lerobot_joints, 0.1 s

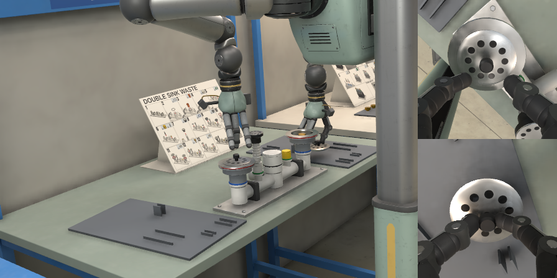R joints 80 65 -124 109 -50 -17 60, 377 -373 71, 0 0 -100, 36 93 0, 13, tips 0 -16 144, 23 88 141, 0 14 146, -23 83 143. L joints 93 33 -115 134 -71 -14 -35, 336 141 207, 0 0 -100, 74 -67 0, 31, tips 0 26 145, 23 -102 129, 0 -23 147, -23 -103 129. Torso joints 942. Base. Camera -706 1397 641, 65 -72 -25, -75 -65 -9
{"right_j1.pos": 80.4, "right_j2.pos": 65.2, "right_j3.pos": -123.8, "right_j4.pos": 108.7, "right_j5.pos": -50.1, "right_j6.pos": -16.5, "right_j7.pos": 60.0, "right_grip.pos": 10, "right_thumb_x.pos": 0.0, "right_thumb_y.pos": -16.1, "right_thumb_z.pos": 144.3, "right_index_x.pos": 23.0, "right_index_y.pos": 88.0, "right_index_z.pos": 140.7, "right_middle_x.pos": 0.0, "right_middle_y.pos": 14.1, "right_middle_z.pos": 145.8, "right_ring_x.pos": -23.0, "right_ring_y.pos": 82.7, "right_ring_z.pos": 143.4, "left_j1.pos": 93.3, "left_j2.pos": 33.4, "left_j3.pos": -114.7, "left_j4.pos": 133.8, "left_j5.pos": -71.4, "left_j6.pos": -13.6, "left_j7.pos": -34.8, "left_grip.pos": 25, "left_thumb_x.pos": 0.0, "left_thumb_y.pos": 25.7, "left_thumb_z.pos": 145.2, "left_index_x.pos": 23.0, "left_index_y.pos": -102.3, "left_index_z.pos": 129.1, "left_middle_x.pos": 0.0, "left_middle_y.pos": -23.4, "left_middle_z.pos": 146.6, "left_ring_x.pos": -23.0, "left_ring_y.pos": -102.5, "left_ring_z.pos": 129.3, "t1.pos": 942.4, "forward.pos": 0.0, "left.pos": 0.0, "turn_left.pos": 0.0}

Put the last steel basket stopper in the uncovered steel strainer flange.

{"right_j1.pos": 83.3, "right_j2.pos": 64.1, "right_j3.pos": -121.6, "right_j4.pos": 110.6, "right_j5.pos": -55.2, "right_j6.pos": -15.2, "right_j7.pos": 63.7, "right_grip.pos": 0, "right_thumb_x.pos": 0.0, "right_thumb_y.pos": -5.1, "right_thumb_z.pos": 140.3, "right_index_x.pos": 23.0, "right_index_y.pos": 89.0, "right_index_z.pos": 140.3, "right_middle_x.pos": 0.0, "right_middle_y.pos": -1.9, "right_middle_z.pos": 138.8, "right_ring_x.pos": -23.0, "right_ring_y.pos": 81.7, "right_ring_z.pos": 144.0, "left_j1.pos": 93.3, "left_j2.pos": 33.5, "left_j3.pos": -114.7, "left_j4.pos": 133.7, "left_j5.pos": -71.4, "left_j6.pos": -13.6, "left_j7.pos": -35.0, "left_grip.pos": 25, "left_thumb_x.pos": 0.0, "left_thumb_y.pos": 25.6, "left_thumb_z.pos": 145.3, "left_index_x.pos": 23.0, "left_index_y.pos": -102.0, "left_index_z.pos": 129.8, "left_middle_x.pos": 0.0, "left_middle_y.pos": -23.5, "left_middle_z.pos": 146.7, "left_ring_x.pos": -23.0, "left_ring_y.pos": -102.5, "left_ring_z.pos": 129.4, "t1.pos": 942.5, "forward.pos": 0.1, "left.pos": 0.0, "turn_left.pos": 0.0}
